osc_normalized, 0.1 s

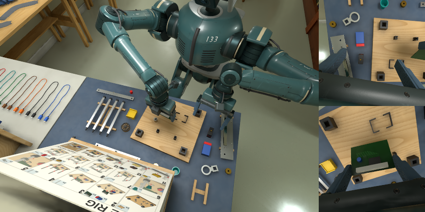R 416 11 147, -7 2 -100, -3 100 3, 89. L 355 191 182, 36 -1 -93, -1 -100 1, 108. Base. Camera 697 226 805, -40 -33 -86, -55 83 -6

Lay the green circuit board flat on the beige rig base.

[0.031, 0.032, -0.020, 0.013, -0.167, 0.016, -0.44, 0.122, 0.104, -0.003, -0.001, 0.033, -0.004, -0.96, 0.000, 0.000, 0.000]
